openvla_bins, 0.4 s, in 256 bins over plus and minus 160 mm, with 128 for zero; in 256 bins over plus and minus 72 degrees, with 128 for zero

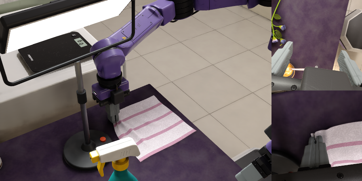R -67 78 967, 3 81 58, 83 -34 44, 2. L 238 141 606, -19 54 82, 83 -35 43, 94. Camera 1448, 0 -77 -63

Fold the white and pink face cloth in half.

148 95 118 116 116 143 5 128 128 128 128 128 128 255
